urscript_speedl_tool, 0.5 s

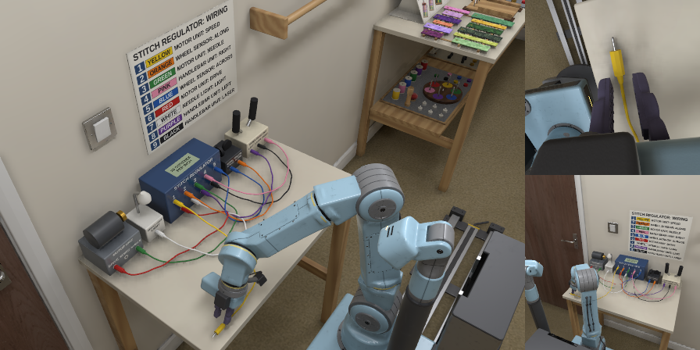R -96 1047 639, -21 94 -27, -80 -1 60, 20. Base. Camera 1939, 0 67 74, 100 1 0

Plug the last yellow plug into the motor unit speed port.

speedl(in_tool([0.001, 0.000, 0.024, 0.00, 0.00, 0.00]), a=5)
rq_move(186)
set_base([0.000, 0.000, 0.000])
